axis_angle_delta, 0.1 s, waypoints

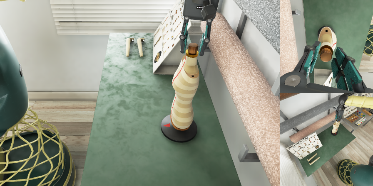R 731 -438 364, 0 1 -100, -81 59 0, 39. Base. Camera 373 -929 698, 28 70 -66, 93 -36 1

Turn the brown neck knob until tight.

position: 0.1 0.0 -0.1; rotation: 0.00 0.00 1.00 29.0; gripper: 4.0
base: 0.0 0.0 0.0
